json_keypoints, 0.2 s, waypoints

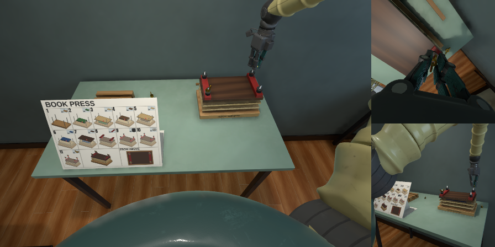R 787 -540 216, 0 0 -100, 26 -97 0, 14. Head -14 52. Camera 125 -21 722, 60 -15 -79, -25 -97 0
{"arm": {"points": [787.8, -539.3, 335.6, 783.1, -523.4, 215.6, 791.8, -555.9, 215.7]}, "head": [-0.251, 0.902]}

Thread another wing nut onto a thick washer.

{"arm": {"points": [786.6, -539.8, 334.0, 783.9, -530.5, 214.0, 789.0, -549.9, 214.1]}}
